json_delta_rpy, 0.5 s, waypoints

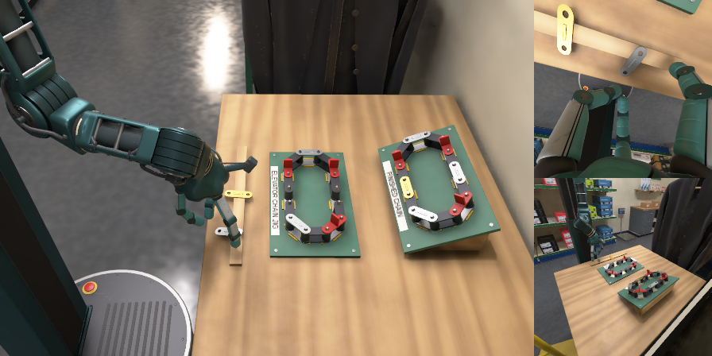R 368 -78 48, 0 0 -100, -29 -96 0, 53, tips 0 -12 152, 69 40 153, -11 6 152. Base. Camera 453 -681 752, 4 71 -70, 100 -5 1

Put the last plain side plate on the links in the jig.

{"arm": {"position": {"x": 12.3, "y": 4.4, "z": -20.0}, "rotation": {"roll": 0.2, "pitch": 0.5, "yaw": 27.4}, "index": {"index_x": -0.3, "index_y": -0.6, "index_z": -0.2}, "middle": {"middle_x": -0.1, "middle_y": -0.4, "middle_z": 0.0}}}
